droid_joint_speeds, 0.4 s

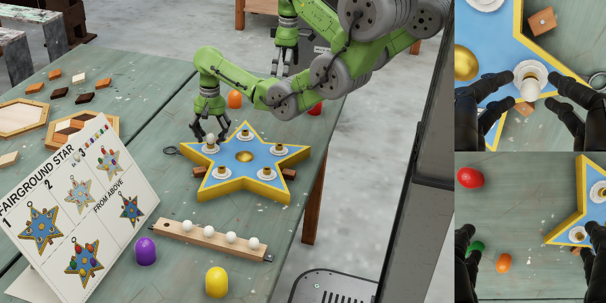R joints 17 -42 73 87 107 163 -1, 360 -285 228, 0 0 -100, 0 100 0, 126, tips 18 -74 147, 18 74 147, -18 74 147, -18 -74 147. L joints -28 21 15 59 141 117 -2, 521 -34 88, 0 0 -100, 99 16 0, 39, tips 18 28 146, 18 -27 146, -18 -27 147, -18 27 147. Torso joints 834. Base. Camera 30 1187 941, 28 -77 -57, -94 -34 0

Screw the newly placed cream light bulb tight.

[0.00, 0.00, 0.00, 0.00, 0.00, 0.00, 0.00, 0.00, 0.000, 0.000, 0.000, 0.000, 0.000, 0.000, 0.000, 0.000, 0.000, 0.000, 0.000, 0.000, -0.03, 0.05, -0.03, -0.05, 0.02, -0.04, 0.05, 0.68, 0.000, 0.000, 0.000, 0.000, 0.000, 0.000, 0.000, 0.000, 0.000, 0.000, 0.000, 0.000, 0.000, 0.000, 0.000, 0.000]
